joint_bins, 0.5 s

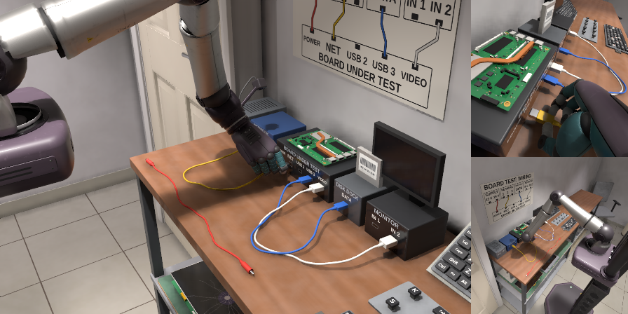R joints 2 76 30 86 81 -66 2, 603 43 22, 39 -1 -92, 3 -100 2, 3, tips 18 34 107, 18 59 108, 6 45 63, -10 42 56, -22 42 51. Torso joints 852. Base. Camera 45 -872 637, 39 79 -47, 88 -47 -5

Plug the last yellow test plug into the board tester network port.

128 130 129 121 131 127 123 0 128 128 128 128 128 128 128 128 128 128 128 128 128 128 128 128 128 128 128
